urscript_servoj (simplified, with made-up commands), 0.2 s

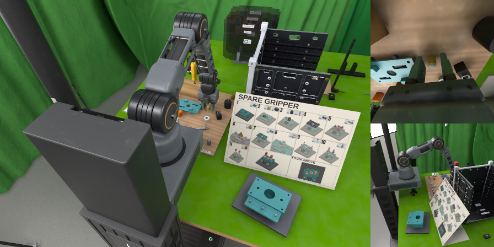R joints 2 62 94 0 23 -2, 521 -14 29, 0 0 -100, 1 -100 0, 35. Torso joints 592. Base. Camera -363 -300 851, 63 31 -71, 37 -93 -7
servoj([0.0319, 1.0833, 1.6482, 0.0043, 0.4070, -0.0418])
rq_move(160)
set_torso([0.592])
set_base([0.000, 0.000, 0.0000])

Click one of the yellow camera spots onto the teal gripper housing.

servoj([0.0317, 1.0839, 1.6472, 0.0042, 0.4076, -0.0415])
rq_move(255)
set_base([0.000, 0.000, 0.0001])
